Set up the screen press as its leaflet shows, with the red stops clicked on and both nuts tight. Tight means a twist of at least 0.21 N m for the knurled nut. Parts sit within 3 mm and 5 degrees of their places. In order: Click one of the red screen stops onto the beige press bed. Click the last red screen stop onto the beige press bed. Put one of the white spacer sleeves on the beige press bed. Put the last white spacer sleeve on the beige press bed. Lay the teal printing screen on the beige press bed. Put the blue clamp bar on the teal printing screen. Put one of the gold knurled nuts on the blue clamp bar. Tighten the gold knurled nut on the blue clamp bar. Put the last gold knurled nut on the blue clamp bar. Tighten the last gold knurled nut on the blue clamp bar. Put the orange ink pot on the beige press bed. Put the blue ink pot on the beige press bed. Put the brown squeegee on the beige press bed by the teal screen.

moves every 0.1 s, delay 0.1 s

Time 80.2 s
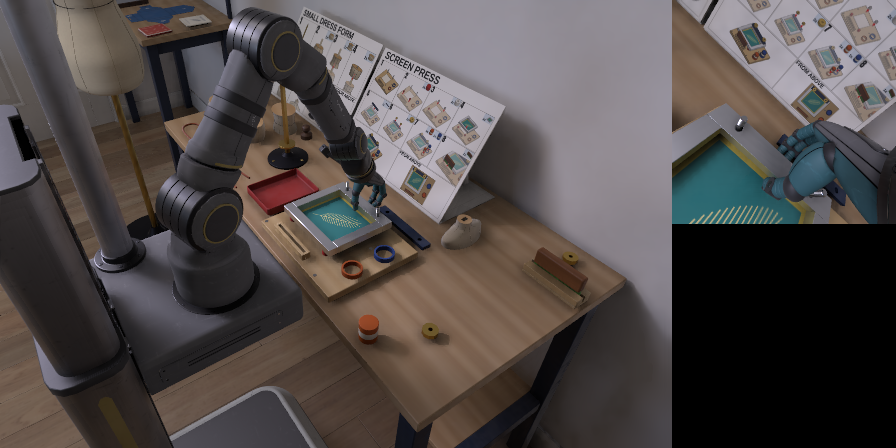C540 R516680483480598498581518555034t513516604i518563605m503563605e475567431

hold
R500498500
R501491499
R502476498501500499500
R507461495501500497500
R520451491501500495500
R534454487501500493500t500501500
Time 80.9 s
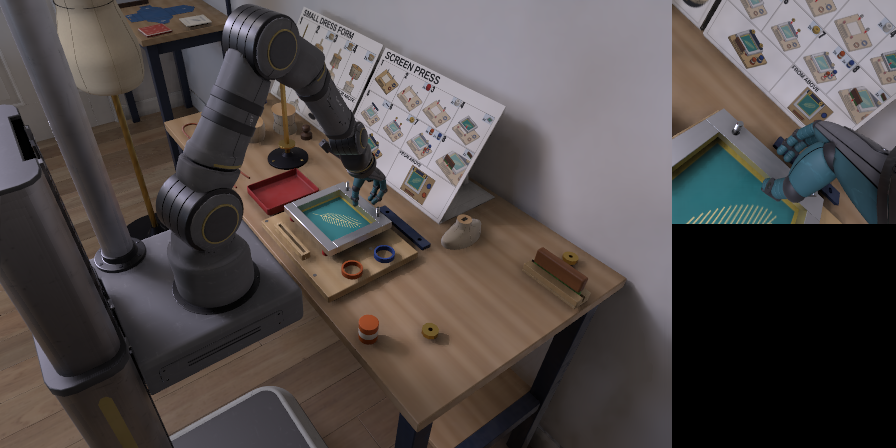C540 R517671482482598499582516556034t513516604i518563605m503563605e472563425

R550469484500501491500t500506499i500497499m500499500
R555492483500501491500t500501500i500499500m500500501
R549520485501501490500
R537542488501501491500
R522554492501501491500
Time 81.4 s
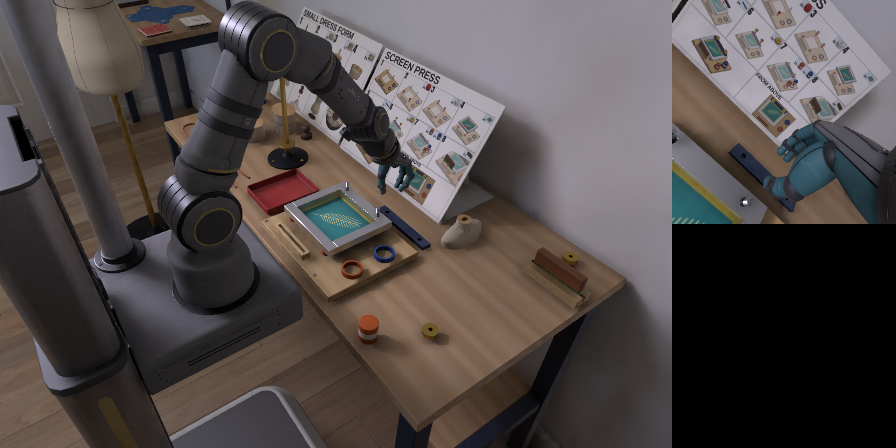C540 R535669477493600499584506555032t513518604i518562605m503563606e476564424

R512551495501501492500t500499500
R506535497
hold
hold
hold
